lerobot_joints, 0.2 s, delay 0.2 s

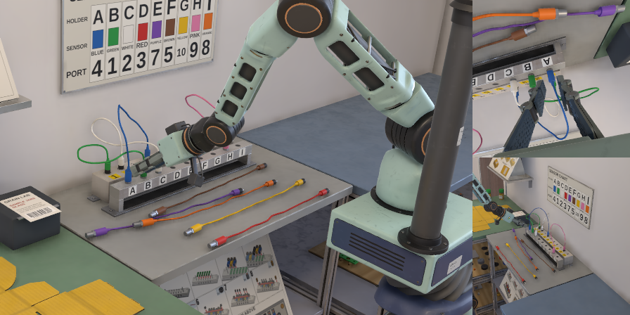R joints -64 44 -38 125 17 -25 26, 580 200 121, 79 2 -62, -1 100 1, 26. Torso joints 352. Base. Camera -614 1305 855, 59 -70 -39, -74 -67 9
{"j1.pos": -64.0, "j2.pos": 44.3, "j3.pos": -38.2, "j4.pos": 125.4, "j5.pos": 16.9, "j6.pos": -25.3, "j7.pos": 26.1, "grip.pos": 19, "t1.pos": 352.2, "forward.pos": 0.0, "left.pos": 0.0, "turn_left.pos": 0.0}

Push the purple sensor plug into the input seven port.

{"j1.pos": -66.3, "j2.pos": 42.5, "j3.pos": -39.7, "j4.pos": 127.4, "j5.pos": 18.2, "j6.pos": -24.9, "j7.pos": 25.1, "grip.pos": 19, "t1.pos": 352.2, "forward.pos": 0.0, "left.pos": 0.0, "turn_left.pos": 0.0}
